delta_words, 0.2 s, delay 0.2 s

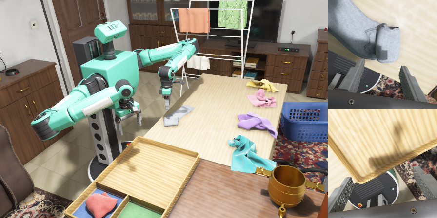R -208 694 1024, 0 100 0, -74 0 -67, 100. L -26 767 1350, -1 100 -7, -13 -7 -99, 58. Base. Camera 1668, -3 51 86, 100 7 0

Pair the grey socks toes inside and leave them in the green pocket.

R right 0 L left 15 up 3 near 31 tipaway 8 tipright 1 B500500500
